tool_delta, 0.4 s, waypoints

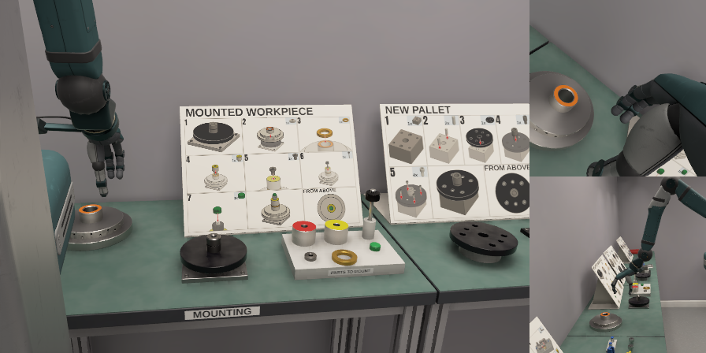R -298 326 837, 0 100 6, -3 -6 100, 64, tips 15 8 124, 24 87 126, 6 86 125. Camera 483, 1 35 94, 100 -3 0

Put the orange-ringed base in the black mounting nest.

R570537571467503486499t500500500i500500500m500500500
